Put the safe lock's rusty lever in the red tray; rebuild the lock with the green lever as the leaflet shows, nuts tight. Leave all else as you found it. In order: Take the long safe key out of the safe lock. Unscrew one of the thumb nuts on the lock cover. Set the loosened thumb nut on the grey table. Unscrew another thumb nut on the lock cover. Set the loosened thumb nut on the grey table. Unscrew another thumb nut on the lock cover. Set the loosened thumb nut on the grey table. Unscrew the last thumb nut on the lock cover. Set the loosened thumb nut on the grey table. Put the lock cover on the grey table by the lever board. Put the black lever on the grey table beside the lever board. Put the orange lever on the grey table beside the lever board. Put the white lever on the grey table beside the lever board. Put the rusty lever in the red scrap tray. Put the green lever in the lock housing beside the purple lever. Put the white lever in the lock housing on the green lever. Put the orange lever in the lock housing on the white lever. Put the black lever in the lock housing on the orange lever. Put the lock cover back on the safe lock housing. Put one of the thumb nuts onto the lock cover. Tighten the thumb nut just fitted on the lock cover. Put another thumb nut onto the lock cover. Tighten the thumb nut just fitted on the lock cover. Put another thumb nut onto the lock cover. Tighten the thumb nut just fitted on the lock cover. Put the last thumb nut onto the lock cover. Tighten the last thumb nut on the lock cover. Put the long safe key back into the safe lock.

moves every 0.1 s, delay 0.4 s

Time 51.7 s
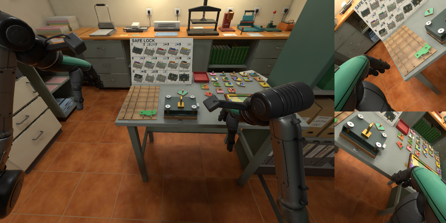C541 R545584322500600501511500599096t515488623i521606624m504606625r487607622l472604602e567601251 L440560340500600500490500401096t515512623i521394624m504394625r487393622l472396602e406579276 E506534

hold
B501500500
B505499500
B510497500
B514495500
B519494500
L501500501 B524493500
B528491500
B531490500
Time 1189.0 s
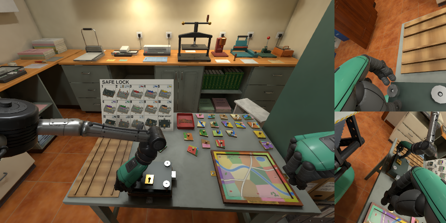C537 R573579289500600500400500508000t515559618i522544623m505541620r490543558l479541553e617578226 L467630314501600500587499550036t515479624i524428625m506428625r490460566l479461559e419548302 E506534

L500495500500495500500i500499500m500499500
L500495500500495500500
L499494500500495500500
L499494500500495500500
L500494499500495500500t500501500
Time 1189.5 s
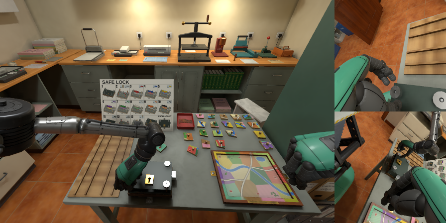C537 R573579289500600500400500508000t515559618i522544623m505541620r490543558l479541553e617578226 L467627314501600500582499557036t515479624i524428625m506428625r490460566l479461559e418548301 E506534

L500495499500495500500
L500495500500495500500
L500495500500494500500
L500494499500493500500i500499500m500499500
L498494499500491500500
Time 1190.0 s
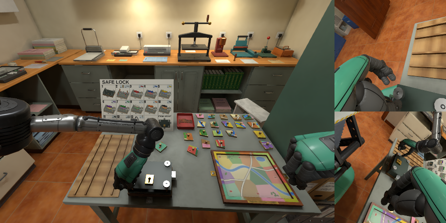C537 R573579289500600500400500508000t515559618i522544623m505541620r490543558l479541553e617578226 L467624314500600501576499565037t515479624i524427625m506427625r490460566l479461559e417547301 E506534

L497493498500488500500t500501500
L496492498500486500500
L496492498500486500500i500499500m500499500
L496492498500486500500
L497492498500486500500t500501500e491495496
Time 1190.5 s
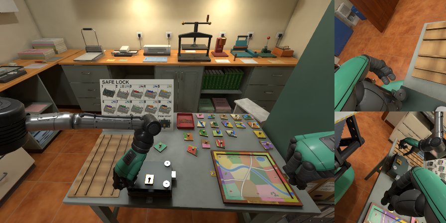C537 R573579289500600500400500508000t515559618i522544623m505541620r490543558l479541553e617578226 L466621314500600501566499575039t515480624i524426625m506426625r490460566l479461559e414547300 E506534

L497492498499486500500e491495495
L496492498499486500500e490496494
L496492498500486499500
L496493498500486500500i500499500m500499500
L496492498500486500500t501501500
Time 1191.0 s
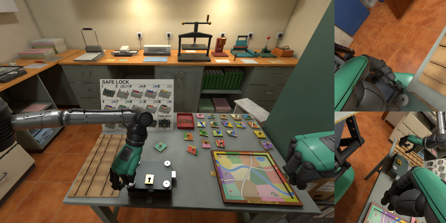C537 R573579289500600500400500508000t515559618i522544623m505541620r490543558l479541553e617578226 L465617313500600501544500590040t515481624i524425625m507425625r490460566l479461559e410545297 E506534

L496491499500485500500
L497491498500485500500
L497492498500486500500t500501500m500499500
L497492498500486500500
L496492498500486499500i500499500
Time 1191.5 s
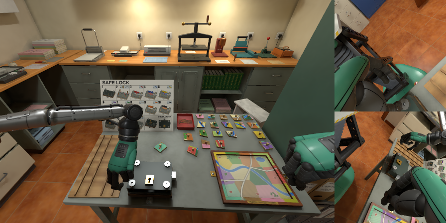C537 R573579289500600499400500508000t515559618i522544623m505541620r490543558l479541553e617578226 L463613312500600501519499598042t515482624i524424625m507424625r490460566l479461559e404544294 E506534

L496492498500486500500
L496492498500486500500t500501500
L496491498500486500500
L495491498500485500500e488494489
Rt502502499 L495491498500485499500
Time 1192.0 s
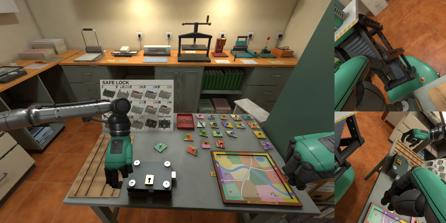C537 R573579289500600500400500508000t515559618i522545623m505541620r490543558l479541553e617578226 L461609311500600501493499600044t515482624i524424625m507424625r490460566l479461559e398544289 E506534

L494491497500486499500i500499500m500499500
L493490496499486500500
L493490496499486500500t500501500
L493490496500486500500
L494490497500486500500
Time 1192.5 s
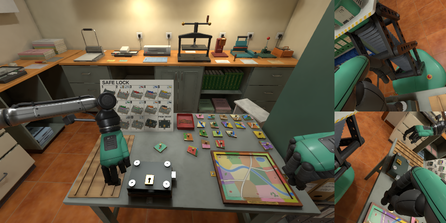C537 R573579289500600500400500508000t515559618i522545623m505541620r490543558l479541553e617578226 L458604310500600501467499594045t515483624i524423625m507423625r490460566l479461559e391541283 E506534

L494490497500486500500
L493491497500486500500m500499500
L493491496500486500500
L494491496500485500500
L494490496500485500500
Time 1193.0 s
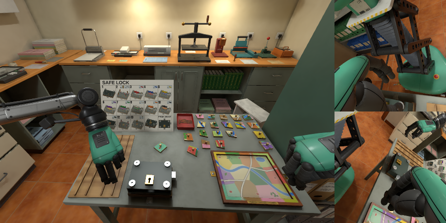C537 R573579289500600500400500508000t515559618i522545623m505541620r490543558l479541553e617578226 L455599309500600501443499582046t515484624i524423625m507423625r490460566l479461559e385540275 E506534

L493490496500486499500t500501500i500499500
L493491496500486499500
L494491496500486500500
L494491496500486500500
L494491496500486500500i500499500
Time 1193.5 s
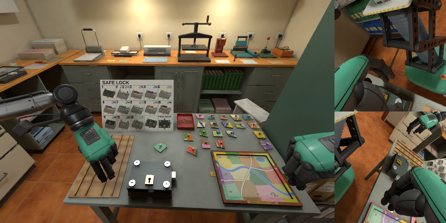C537 R573579289500600500400500508000t515559618i522545623m505541620r490543558l479541553e617578226 L451594307500600501424499565047t515484624i524423625m507422625r490460566l479461559e379539264 E506534

L493491496499486500500
L493490497500486500500
L493491497500486500500
L493491497500485500500t500501500m500499500
L493491497500486500500
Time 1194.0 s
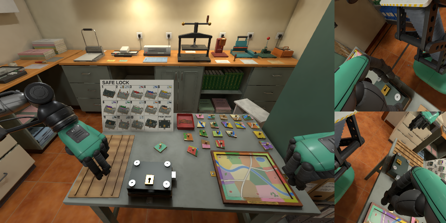C537 R573579289500600500400500508000t515559618i522545623m505541620r490543558l479541553e617578226 L448589305500600500410500543048t515485624i524421625m507422625r490460566l479461559e375538254 E506534

L494492497500487500500
L495494498500490500500
L497495499500493500500
hold
L499499500
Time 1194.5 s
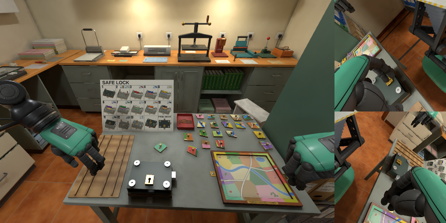C537 R573579289500600500400500508000t515559618i522545623m505541620r490543558l479541553e617578226 L444585303500600501402499518049t515485624i524421625m507421625r490460566l479461559e373538243 E506534

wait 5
E498500
E486503
E462508
E431515
E399522
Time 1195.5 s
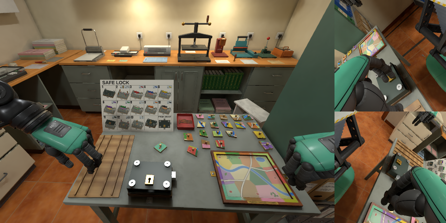C537 R573579289500600500400500508000t515559618i522545623m505541620r490543558l479541553e617578226 L443583303500600501401499512049t515485624i524421625m507421625r490460566l479461559e373537240 E506534

E371528
E351532
E341534
E339535
E348533
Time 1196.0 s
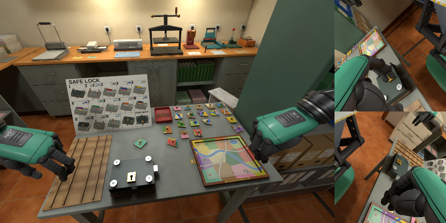C540 R552578308500600499402500478000t515559618i522545623m505541620r490543558l479541553e613576261 L423582283499600500402499482049t515485624i524421625m507421625r490460566l479461559e375536202 E489538

E365529
E390524
E422517
E455510
hold
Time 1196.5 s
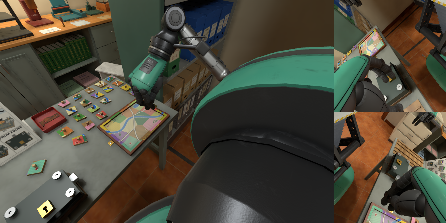C549 R476575322500600499450500414000t515559618i522545623m505541620r490543558l479541553e552573334 L408579211499600500446499416049t515485624i524421625m507421625r490460566l479461559e434533120 E442548

hold
hold
hold
hold
hold
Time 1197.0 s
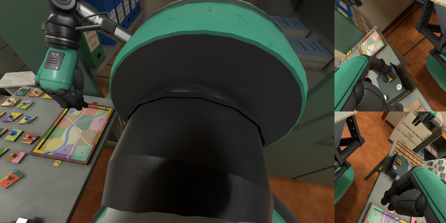C553 R447574309500600500481500402000t515559618i522545623m505541620r490543558l479541553e514572347 L420578181499600500478499402049t515485624i524421625m507421625r490460566l479461559e475532105 E422552

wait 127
E502500
E517504
E545512
E579521
E606528
E616530
E606528
E577520
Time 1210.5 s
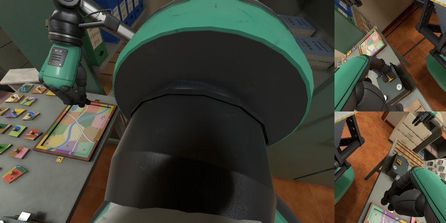C554 R455573314500600500472500404000t515559618i522545623m505541620r490543558l479541553e525571345 L415577190499600500469499405049t515485624i524421625m507421625r490460566l479461559e463531108 E428554

hold
hold
hold
hold
hold
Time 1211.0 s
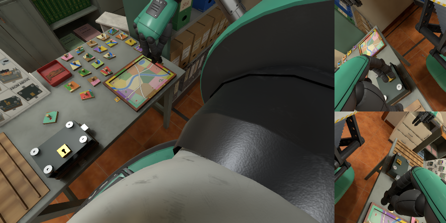C563 R502570328500600499428500431000t515559618i522545623m505541620r490543558l479541553e579569320 L406574240499600500425499433049t515485624i524421625m507421625r490460566l479461559e406528146 E458561

hold
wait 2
B493499508
B481497522
B467494537
B455491550
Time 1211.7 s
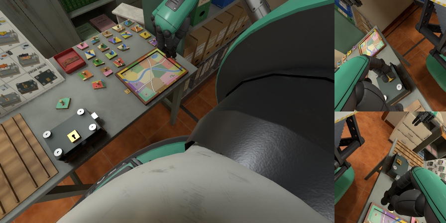C564 R506570328500600499425500434000t515559618i522545623m505541620r490543558l479541553e582569317 L406574244499600500423499436049t515485624i524421625m507421625r490460566l479461559e403528150 E460562

B446488560
B441487566
B441487566
B446488562
B454490553
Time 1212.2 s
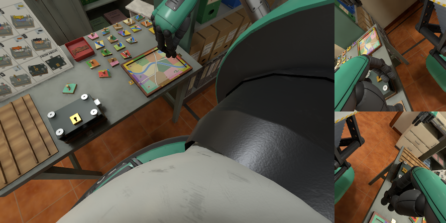C564 R506570329500600499425500434000t515559618i522545623m505541620r490543558l479541553e583569317 L406574244500600500423500436049t515485624i524421625m507421625r490460566l479461559e403528150 E460562

B465493541
L498501503 B478496525
B491497509
B496493501
B495484500
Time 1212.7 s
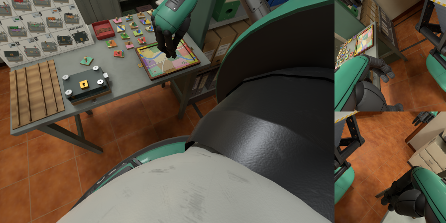C564 R506570329500600500425500434000t515559618i522545623m505541620r490543558l479541553e581569318 L406574244499600501423500436049t515485624i524421625m507421625r490460566l479461559e402528151 E460562

B491475500
B488467499
B485461499
B484458500
B484458500
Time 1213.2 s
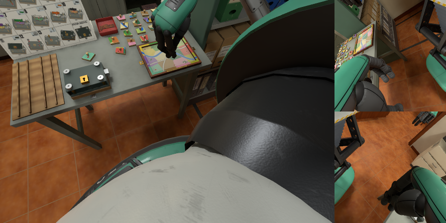C564 R506570328501600499425500434000t515559618i522545623m505541620r490543558l479541553e584568317 L407575244500600500423500436049t515485624i524421625m507421625r490460566l479461559e405528150 E460562

B486459500
B487463500
B489469500
B491477500
B495486500
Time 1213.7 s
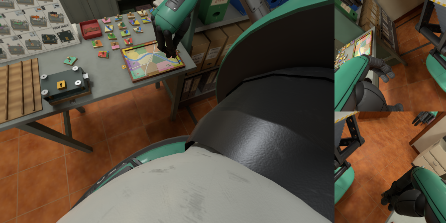C564 R506570328500600499425500434000t515559618i522545623m505541620r490543558l479541553e582569317 L406574244499600500423499436049t515485624i524421625m507421625r490460566l479461559e403528150 E460562

hold
hold
hold
hold
hold
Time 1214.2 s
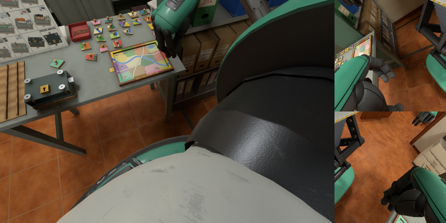C564 R506570328500600499425499434000t515559618i522545623m505541620r490543558l479541553e581569317 L406574244499600500423499436049t515485624i524421625m507421625r490460566l479461559e402528150 E460562

hold
hold
hold
hold
hold
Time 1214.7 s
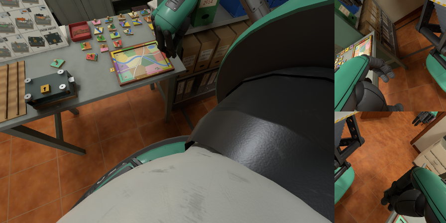C564 R506570328500600499425500434000t515559618i522545623m505541620r490543558l479541553e582569317 L406574244499600500423499436049t515485624i524421625m507421625r490460566l479461559e403528150 E460562

hold
hold
hold
hold
hold
